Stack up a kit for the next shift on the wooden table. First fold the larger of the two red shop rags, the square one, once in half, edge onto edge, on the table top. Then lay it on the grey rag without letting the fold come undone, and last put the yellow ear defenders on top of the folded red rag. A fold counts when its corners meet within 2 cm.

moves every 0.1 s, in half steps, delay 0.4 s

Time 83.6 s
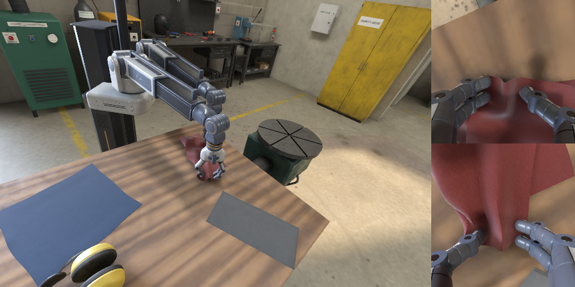C537 R513649392501600500599499511035t500470645i512523646m488523647e495586411 L512648449499600502531502405036t500530645i512477647m488476647e497586468

Ri500495500m500495500 Lt500495500i500505500m500506499
Rt500504500i500495500m500495500 Li500505500m500506499
Rt500504501i500495500m500495500 Lt500495500i500505500m500506500
Ri500495500m500495500 Lt500501500i500505500m500505500
Rt500503501i500495500m500495500 Li500506500m500505500
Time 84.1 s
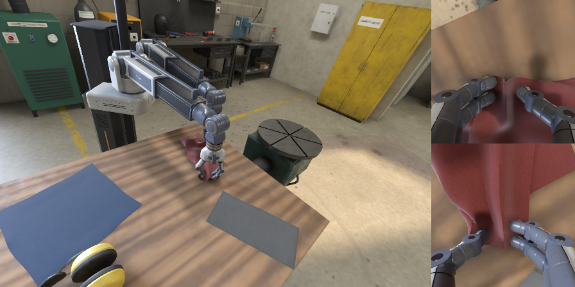C537 R513649392501600500599499511024t500475645i512516646m488516647e495586411 L512648449499600503531503405025t500526645i512484647m488483647e497586468

Rt500504501i500495500m500495500 Li500506500m500506500
Rt500504500i500495500m500495500 Li500506500m500506500
Rt500504501i500495500m500494500 Li500506500m500506500
Rt500504501i500495500m500494500 Li500506499m500506499
Rt500499501i500495500m500494500 Li500505500m500506500
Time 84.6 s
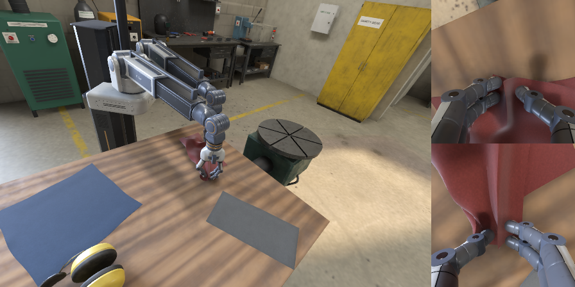C537 R513649392501600500599499511012t500481645i512509647m488509647e495586411 L512648449499600503531503405018t500525645i512491647m488490647e497586468

Rt500501500i500498499m500497499 Lt500493499i500505498m500505498
Rt500513495i500489495m500489494 Lt500483495i500512494m500512494
Rt500523490i500482491m500482490 Lt500473489i500518489m500519489
Rt500528485i500478488m500478487 Lt500475489i500517490m500518490
Rt500526486
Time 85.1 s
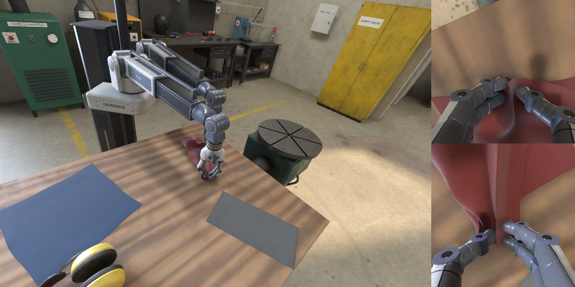C537 R513649393502600500599498511004t500484646i512505648m488504648e495586411 L512648449499600503531503405011t500526645i512499647m488497647e497586468

hold
Lt500477490
Li500516491
hold
R498508500
hold
Li500516490
hold
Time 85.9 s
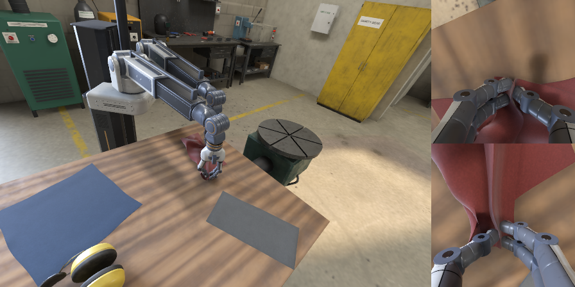C537 R513649393502600500599498511000t500487644i512503646m488503647e495586411 L512649449499600503531503405000t500519644i512504644m488503644e497586467

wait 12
R498504500
R498496500 L498494504500500500500
R498488500500500502500 L498486504498500500500
R498478500 L498480504496500498500t500477489
R498472502500500502500 L498476502
R496466502 L496470502498500500500t500477489
R494460500 L494462500498500500500
R490454500 L492456500
R490456500 L490458500
R494472500 L494472502
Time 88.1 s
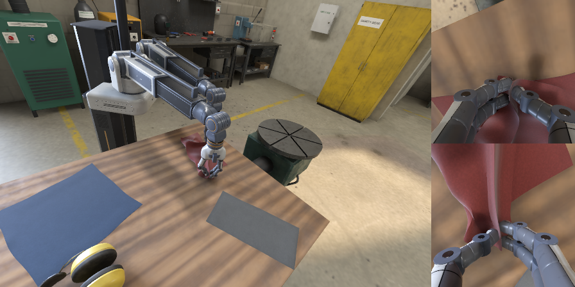C537 R513646392501600500599499511000t500488644i512503646m488503647e496583411 L512646449500600501531501405000t500519644i512504644m488503644e497584469

R498488502500500502500
Lm500516491
hold
hold
hold
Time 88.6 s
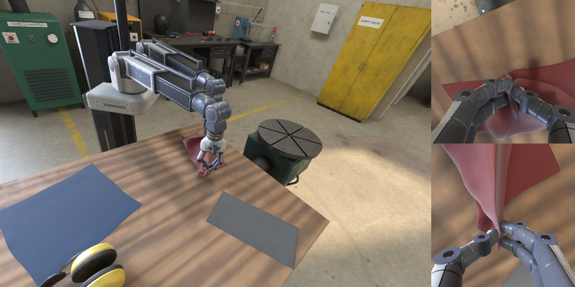C537 R512637392501600500599499511000t500488644i512502646m488502646e494576410 L510637449500600500531500405000t500518644i512504644m488503644e495576469

hold
hold
hold
hold
hold
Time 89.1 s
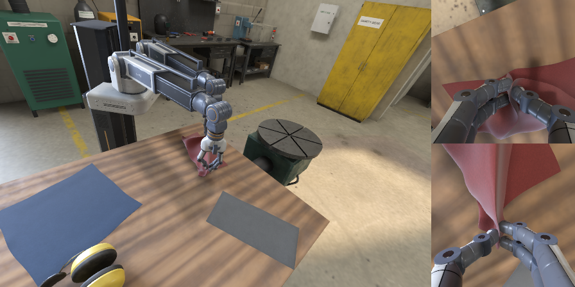C537 R512637392500600500599500511000t500488644i512502646m488502646e495576410 L510637449500600500531500405000t500518644i512504644m488503644e495576469

hold
hold
hold
hold
hold
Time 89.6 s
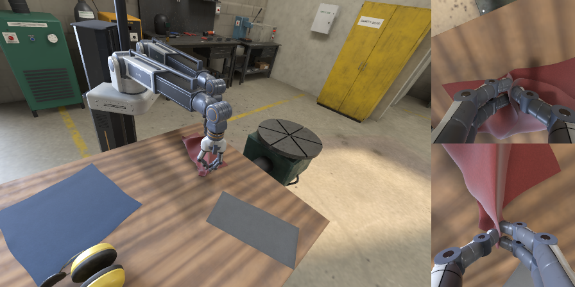C537 R512637392500600500599500511000t500488644i512502646m488501646e495576410 L510637449500600500531500405000t500518644i512504644m488503644e495576469

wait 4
R486470498500502500500 L488464496500504500500
R476444496 L476430490500508500500
R468426494 L468410488500512500500
R470428496500502500500 L470412490500512500500
R470430494500504500500 L470412488500512500500
R468430494 L468412486500512500500
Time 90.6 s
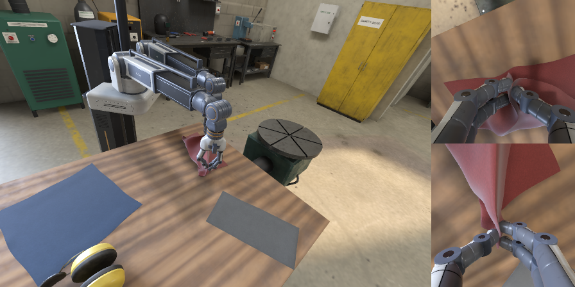C537 R510634391500600500600500510000t500488644i512502646m488501646e494574410 L509633448500600500529500404000t500518644i512504644m488503644e495575469

R464430493500504500500 L464416487498512500500
R460432493 L460418487498512500500
R454434491 L454422487498510498500
R450436489500502500500 L450424485498508498500m500516490
R446436487 L446426485496508498500
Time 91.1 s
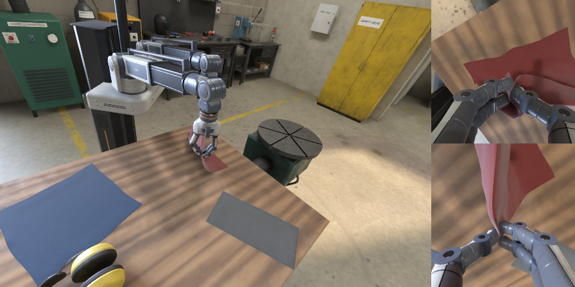C537 R503616390500600500600500508000t500488644i512502646m488501646e488560409 L502611445500600500519500402000t500518644i512504644m488503645e488556466

R446438487500504500500 L444428485496508500500
R444440487 L444430485496508500500
R444444487 L444434485496508498500
R442450487498502500500 L442444487498508498500
R442458487 L440454489500506500500
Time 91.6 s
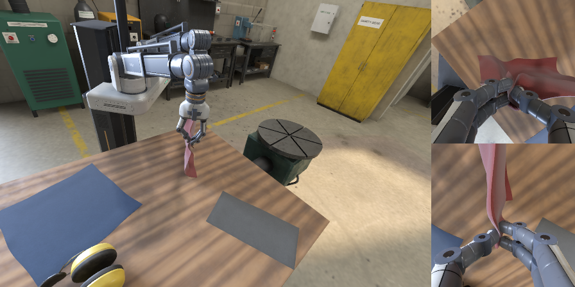C537 R491601387500600500600500506000t500488644i512502646m488501646e478547407 L490592440502600497511497401000t500518644i512505644m488503645e478540463

R440470489 L438464489500506500500
R438476489 L438472489500506500500
R438480491 L436478489500506502500
R438480491 L438478489502506502500
R438480489498500500500 L438478489502506502500
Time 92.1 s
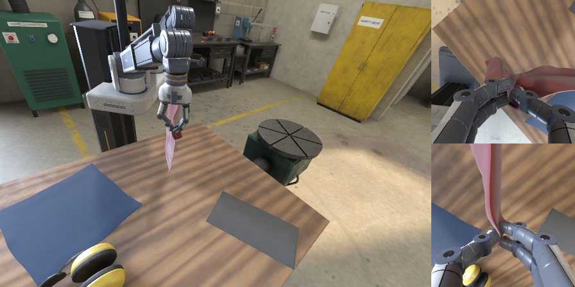C537 R477589383501600499600499504000t500488644i512502646m488501646e466536404 L475579436502600496505496400000t500518644i512505644m488503645e465527461

R442482491 L440480491
R462488495 L460486495500502502500
hold
hold
hold
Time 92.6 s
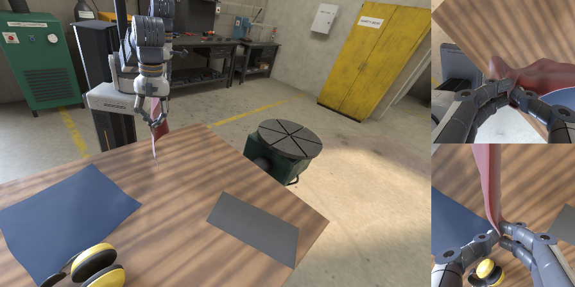C537 R463585380501600499600499504000t500488644i512501646m488501646e453532402 L461574433501600497500497400000t500518644i512505644m488503645e452522458

hold
hold
hold
hold
hold
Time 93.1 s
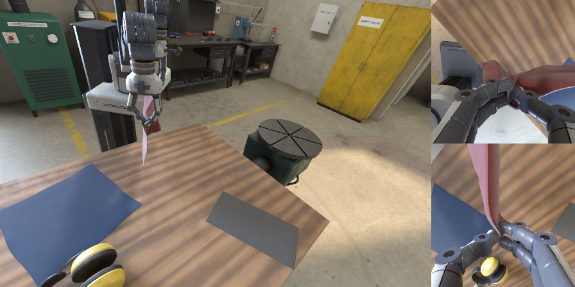C537 R458583379501600499600499504000t500489644i512501646m488501646e449531402 L456572432501600497499497400000t500518644i512505644m488503645e449521457

hold
hold
hold
hold
hold
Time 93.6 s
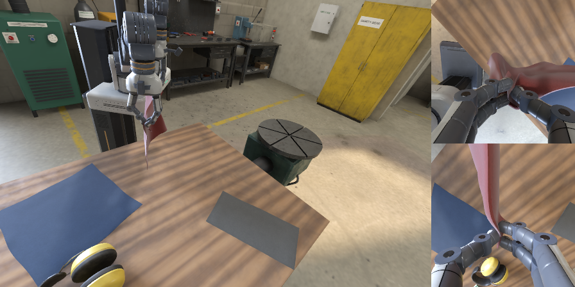C537 R458583379501600499600499504000t500489644i512501646m488501646e449531402 L456572432501600497499497400000t500518644i512505644m488503645e449521457

hold
hold
hold
hold
hold
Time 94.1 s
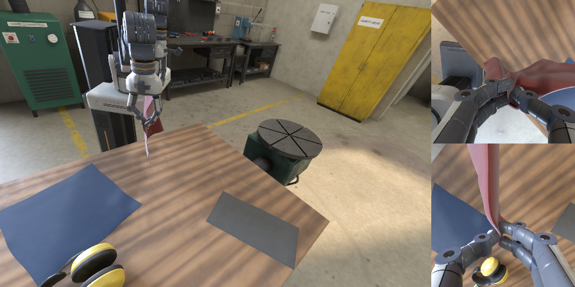C537 R458583379501600499600499504000t500489644i512501646m488501646e449531402 L456572432501600497499497400000t500518644i512505644m488503645e449521457

hold
hold
hold
hold
hold
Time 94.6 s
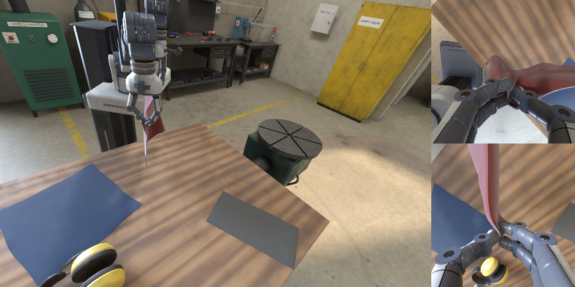C537 R458583379501600499600499504000t500489644i512501646m488501646e449531402 L456572432501600497499497400000t500518644i512505644m488503645e449521457

hold
hold
hold
hold
hold
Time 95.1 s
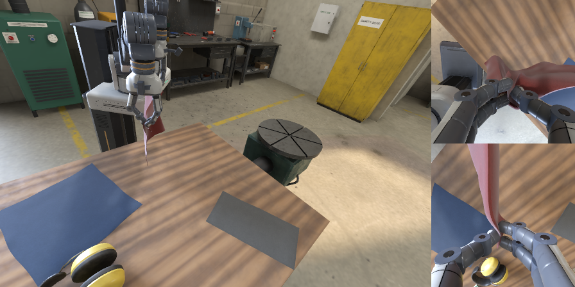C537 R458583379501600499600499504000t500489644i512501646m488501646e449531402 L456572432501600497499497400000t500518644i512505644m488503645e449521457

hold
hold
hold
hold
hold
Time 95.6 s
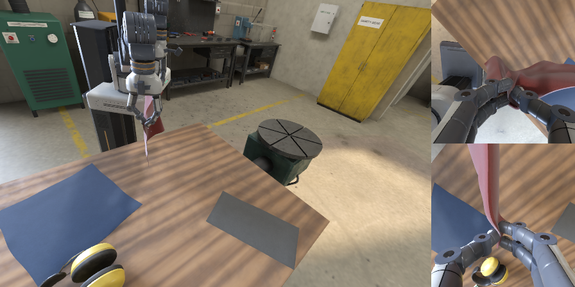C537 R458583379501600499600499504000t500489644i512501646m488501646e449531402 L456572432501600497499497400000t500518644i512505644m488503645e449521457

hold
hold
hold
hold
hold
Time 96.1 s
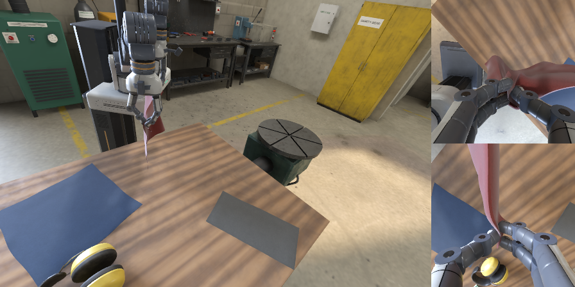C537 R458583379501600499600499504000t500489644i512501646m488501646e449531402 L456572432501600497499497400000t500518644i512505644m488503645e449521457

hold
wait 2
R502522502 L504528504
R506548500 L508560504502498500500
R510564500 L512578502504496500500
R512562500502500500500 L516574502504496500500
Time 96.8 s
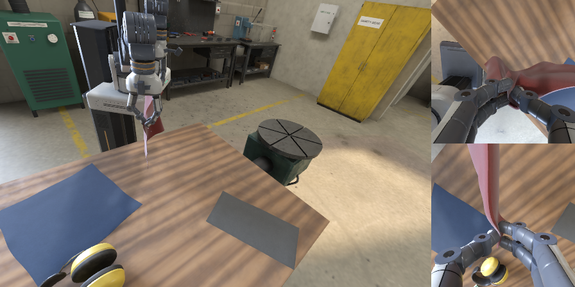C537 R458583379501600499600499504000t500489644i512501646m488501646e449531402 L456572432501600497499497400000t500518644i512505644m488503645e449521457

R516558502 L522570504
R524554504 L528568506502498502500
R534550506 L536562505
R542548505 L544556507500498500500
R548544507500500500500 L554552509
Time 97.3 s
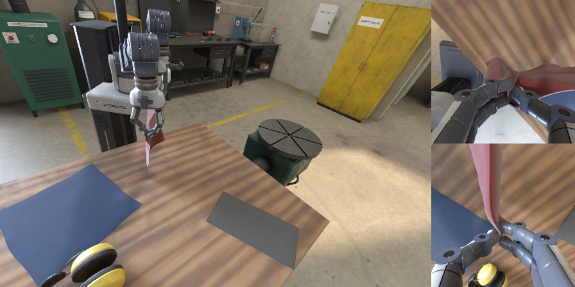C537 R459593379501600499600499504000t500489644i512501646m488501646e450541401 L458584432501600499500499400000t500518644i512505644m488503645e450533456

R554542507 L558550509500498500500
R556542509 L560548509
R556540509 L560548507
R556540509 L560546509
R556540509 L560546509498498498500
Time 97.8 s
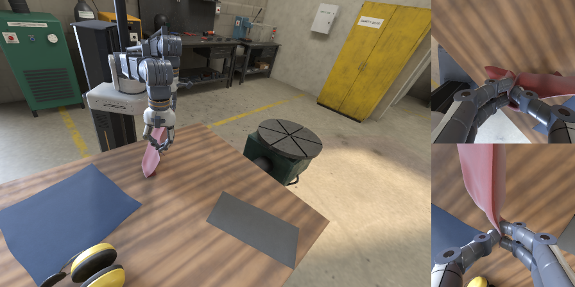C537 R467607379500600500600500504000t500489644i512501646m488501646e458552402 L467601433500600500502500400000t500518644i512505644m488503645e459547457

R554540509 L558546509
R552538509 L556546507496498498500
R550536507 L552542507496500496500
R550536507 L550540507494500494500
R546534507 L550540509494500494500
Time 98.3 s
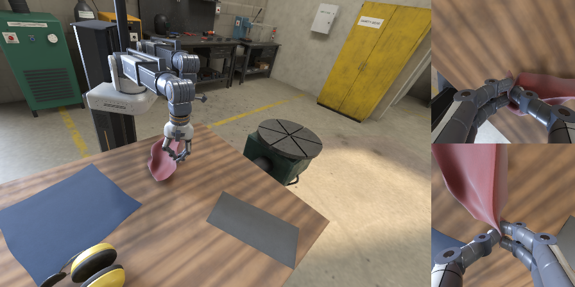C537 R482619381500600500600500504000t500489644i512501646m488501646e470561402 L482614435499600500503500400000t500518644i512505644m488503645e473557458

R546534507 L548540509492498494500
R546534507 L548540507492498494500
R548532505 L548540507492498494500
R548532507 L548540507494498494500
R546532507 L548540507494500494500
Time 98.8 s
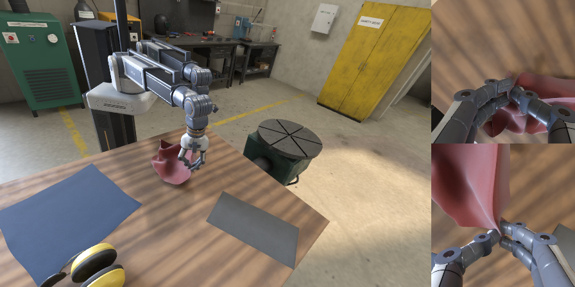C537 R495629382500600500600500504000t500489644i512501646m488501646e481570403 L496626436502600497504497400000t500518644i512505644m488503645e483567460

R546534507 L548538507492500494500
R542532505 L546536507492498496500
R528518504 L528522506
R510504504 L510508504498500498500
hold
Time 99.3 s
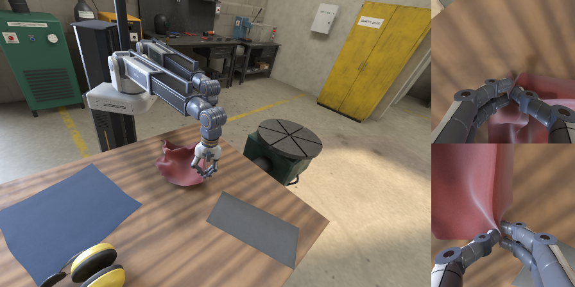C537 R508639384500600500600500504000t500489644i512501646m488501646e492577403 L510638437507599491505490401000t500518644i512505644m488503645e491577464

hold
hold
hold
hold
hold
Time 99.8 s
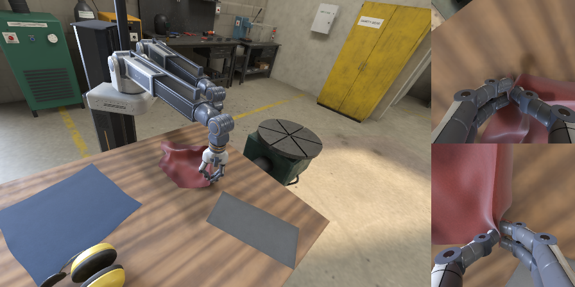C537 R514644384500600500600500504000t500489644i512501646m488501646e498581403 L517643438509599487505487401000t500518644i512505644m488503645e496582467

R500496502t500522488i500482490m500481489 Lt500478490
Rt500512493i500494495m500493494 Lt500487494i500502497m500503496
Rt500491500i500517500m500517500 L500496504t500506501i500480503m500480502
R500496502t500475502i500528501m500527501 Lt500519502i500466503m500465502
R502496500t500472502i500534501m500533500 L500498504t500523502i500460502m500467502
Rt500479502m500526501 L500498504t500517502i500472501m500474501
Rt500491500i500514500m500514500 L500498504502500500500
R500496502t500498500i500505500 L500496504
R504492504 L500492506
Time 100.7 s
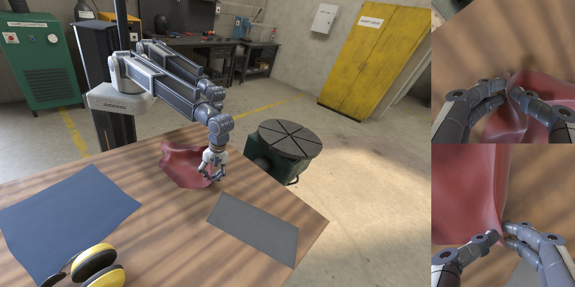C537 R515644384500600500600500504004t500486643i512507645m488508645e498581403 L517643438509599487505487401005t500518643i512497645m488495645e496582467

R508488504 L502486508500500502500
R514480504 L504480512502500502500
R518476504 L504474516
R518472504 L502470518504504502500
R514470506 L500468518504508502500
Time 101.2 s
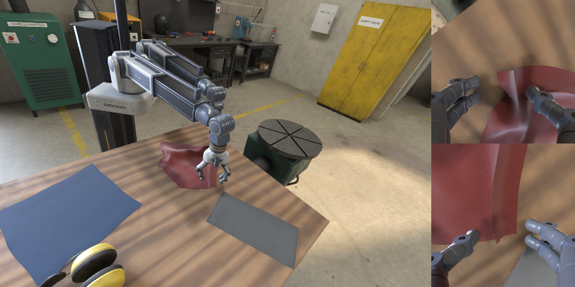C537 R515644384500600500600500504058t500462645i512537646m488537647e499581403 L517643439509599488505488401058t500539646i512463647m488463647e497582467

R502470506 L492470514506524500500
R486472506 L480474510506542498500
R470474504 L468476506508558498500
R462474505 L460478505508568498500
R458474507 L458478503508574500500
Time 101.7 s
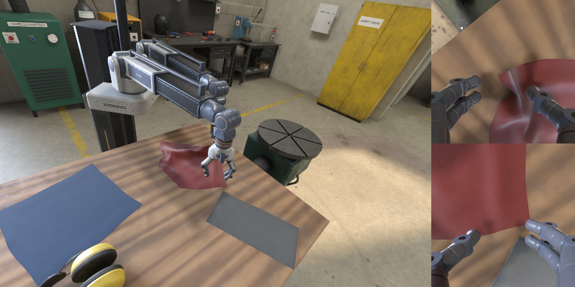C537 R520638384500600500600500504058t500462645i512537646m488537647e502577403 L518637442507599490503490401058t500539646i512463647m488463647e498577469

R456476507 L458478503508574500500
R456476505 L460478505508574500500
R458476505 L458478505506574500500
R458474507 L458478505506576502500
R456476507 L460478503506576502500
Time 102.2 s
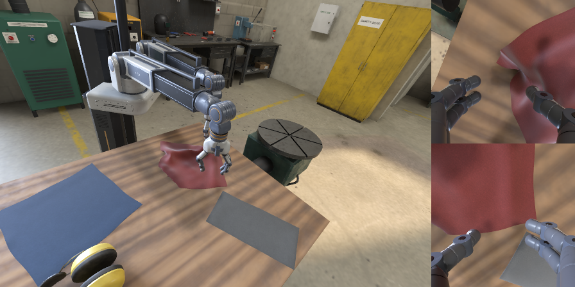C537 R513633385500600500600500504058t500462645i512537646m488537647e496572404 L511632444505600494454497411058t500539646i512463647m488463647e493572468

R456476507 L460478503506574502500
R460478505 L460480503504570502500
R474484504 L474486504502546502500
hold
hold
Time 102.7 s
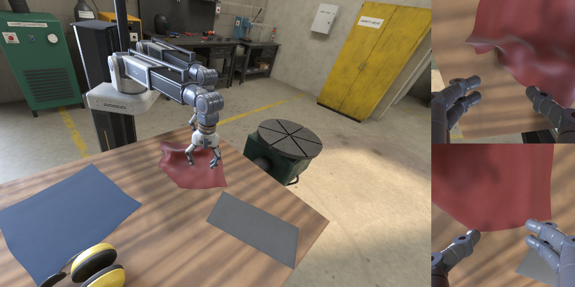C537 R502627387501600500600499504058t500462645i512537646m488537647e487567406 L501627445501600498410500457058t500539646i512463647m488463647e486568467

hold
R498502500 L506500500496484500500
R496508498 L514504500492470502500
R496512498500498500500 L520506500490462502500
R498512498 L520506500490460502500
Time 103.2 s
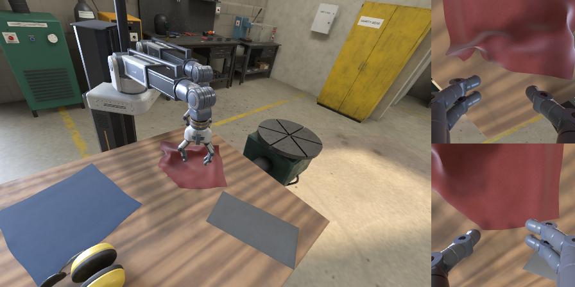C537 R497625387500600500600500504058t500462645i512537646m488537647e482565407 L496624445500600500401500489058t500539646i512463647m488463647e482566466

R498510498 L518506498490460502500
R496510498500498500500 L518506498490460502500
R496510498 L520506500490462504500
R498510498500498498500 L520504500490462504500
R498512498 L520504500490462504500
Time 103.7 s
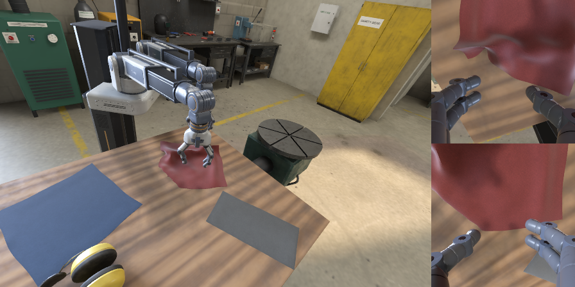C537 R497627386500600500600500505058t500462645i512537646m488537647e482567406 L499626444499600494406497466058t500539646i512463647m488463647e486567469

R496512498 L518504498490462506500
R496512498500498500500 L518506498490462506500
R496510498 L518506500490460508500
R496510498498498500500 L518504500490460508500
R496510498498498500500 L518504500490462508500
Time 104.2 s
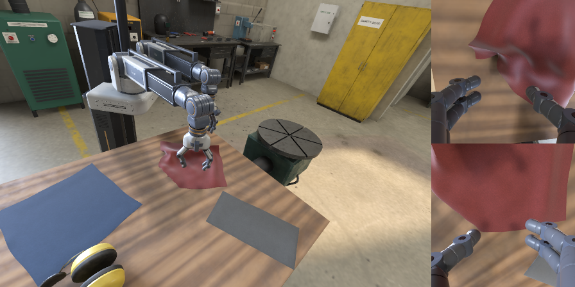C537 R497631385501600500600499506058t500462645i512537646m488537647e481570405 L504628443500599486423491437058t500539646i512463647m488463647e490569472

R496510498500498498500 L520506498490464508500
R496512498500498498500 L520506500490462510500
R498512498 L518506500490462510500
R498510498500498500500 L518504500490462510500
R498510498500498500500 L518504498490464510500
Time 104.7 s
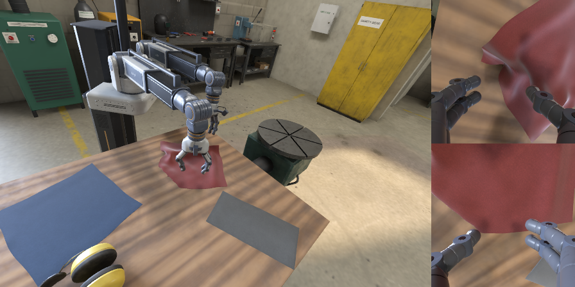C537 R496634384501600500600499508058t500462645i512537646m488537647e480573405 L509630442499597477449480416058t500539646i512463647m488463647e494571476

R496510498 L520504498490464512500
R496510500500498500500 L520506500490464514500
R496512500 L518508500490464514500
R498516500 L514516500492472510500
R498520500 L508526500494480506500
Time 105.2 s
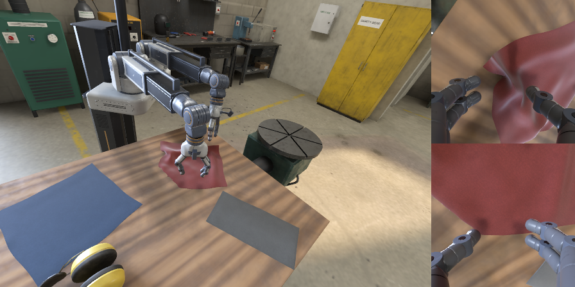C537 R495638383502600500600498509058t500462645i512537646m488537647e480576404 L514632441499595470478470407058t500539646i512463647m488463647e498574479

R498524500 L502538498
R498528502 L498544496
R498526502 L496536490500500500500
R500518502 L494520484
R500512502 L494508478
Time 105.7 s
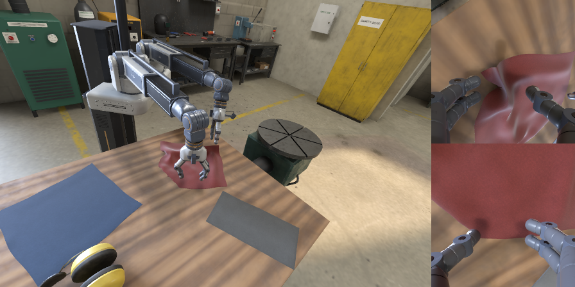C537 R495642383502600500599498510058t500462645i512537646m488537647e479580403 L518635440499593462508463408058t500539646i512463647m488463647e502579482

R498508502 L494502476
R498506502 L496502482
L496506492
R500504502500498498500 L500508506
L504506516
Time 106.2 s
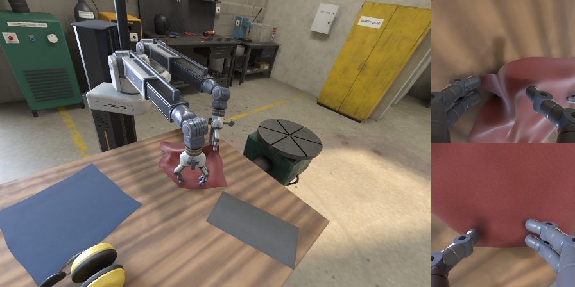C537 R495649383502600500599498510058t500462645i512537646m488537647e480585403 L518644436499592462511462408058t500539646i512463647m488463647e502586479

L508504524
L510502530
L513502536i500495501
Rt500499501 L513502536i500494501
L513502536i500493501m500498500
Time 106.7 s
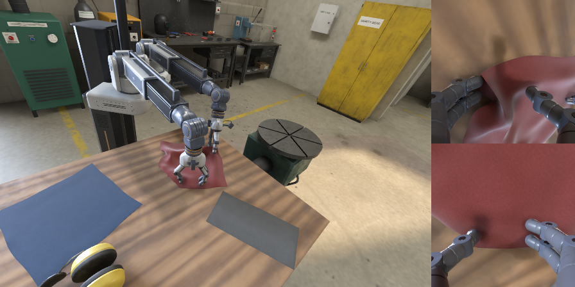C537 R495649383501600500599499511058t500462645i512537646m488537647e480586403 L518645435500592462511462408057t500539646i512466646m488464647e502587477

L510498532i500492501
L506478524i500491501
L500454512
L498438504i500497500
L496440502i500502500m500501500
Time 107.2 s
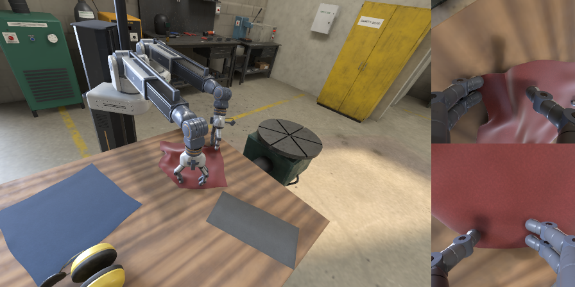C537 R495649383501600500599499511058t500462645i512537646m488537647e480586403 L520645442500592462511462408056t500539646i512467646m488464647e503587484

L498460500i500504500
hold
L498496500
hold
hold
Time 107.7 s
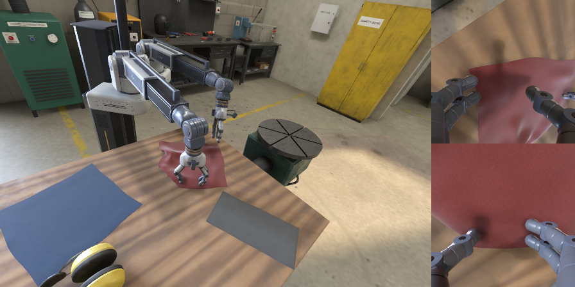C537 R495649383501600500599499511058t500462645i512537646m488537647e480586403 L521637445500592462511462408061t500539646i512459647m488462647e504579487

hold
hold
L500498500
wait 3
R498500502t500501501i500499500m500499500 L482488496518524492500
R498494502 L464476493534548484500
R498490502t500501500 L452468489544562481500
R498486502 L450468491544564483500
R498488502 L448474493536568487500
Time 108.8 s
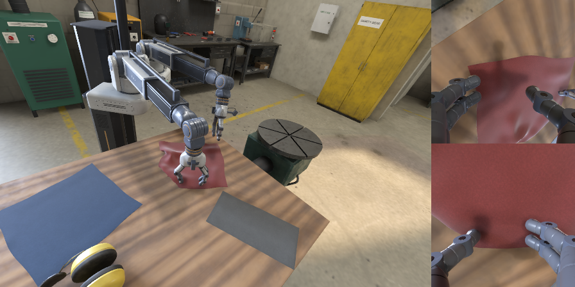C537 R495649383501600500599499511058t500462645i512537646m488537647e480586403 L521634445499592462511462408059t500539646i512462647m488463647e504577487

L444480493524574494500
R496496502 L442486493514576498500
R496498502 L440490493508578500500
R496502502 L440494495504578500500
R498506502 L440496495502580500500
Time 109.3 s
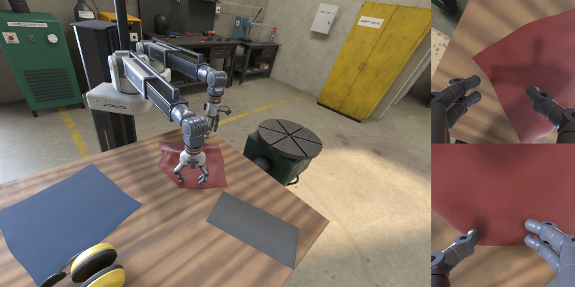C537 R495647383502600500599498511056t500463646i512536647m488536647e479584403 L510628443501600493460494408059t500539646i512463647m488463647e494569468

R498510502 L442496497502580500500
R500510502 L444498497502574498500
R500506502 L464498499500548498500
hold
R500506502 L500498502
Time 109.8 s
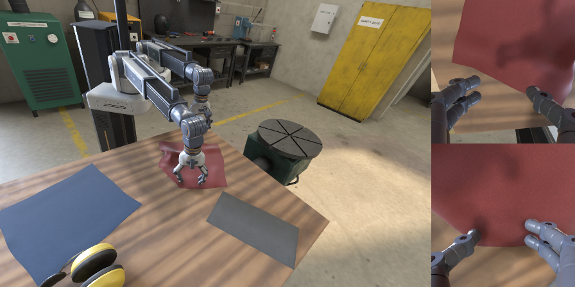C537 R494648383502600500599498511056t500463646i512536647m488536647e479585403 L496626442501600500411501454059t500539646i512463647m488463647e482567463

hold
hold
Rt500499501 L500526502
L502552504
L502568506
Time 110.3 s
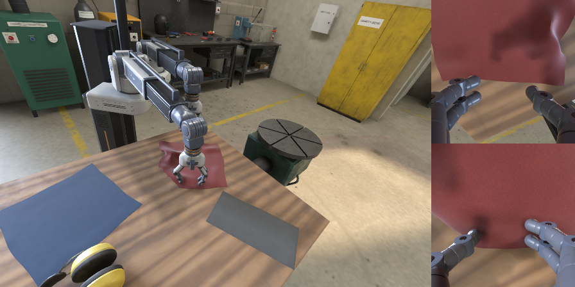C537 R494649383501600500599499511056t500463645i512536647m488536647e479586403 L488626441502600500401502488059t500539646i512463647m488463647e475567463

L502566504
L502560504
Rt500498501 L502550504
L500536502
L500526502
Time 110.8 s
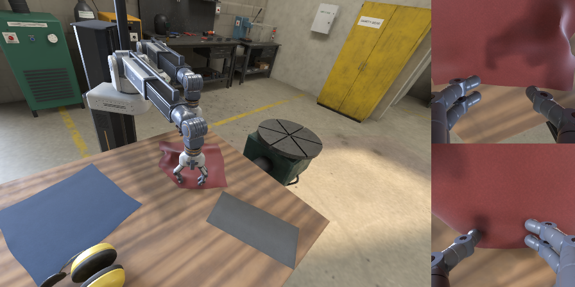C537 R494649383501600500599499511056t500463645i512536647m488536647e479586403 L488635442502600500401502487059t500539646i512463647m488463647e475574463

L500520500
L500520502
L498512502
Rt500498500 L500510502
hold
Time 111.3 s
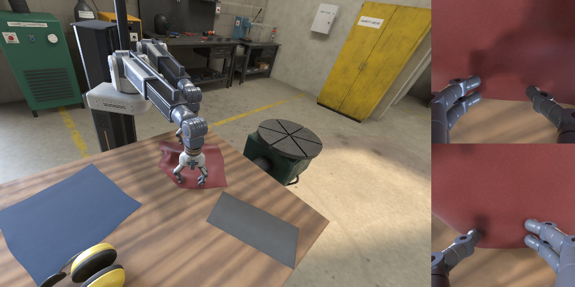C537 R494649383501600500599499511056t500463646i512536647m488536647e479586403 L489647442502600500401502487059t500539646i512463647m488463647e475585464

hold
Rt500504500i500495500m500495500 Lt500495500i500505500m500505500
L498508502
R500506500t500504500i500495500m500495500 Li500505500
Rt500505500i500495500m500495500 Lt500495500i500505500m500505500
Ri500495500m500495500 Lt500495500i500505500m500505500
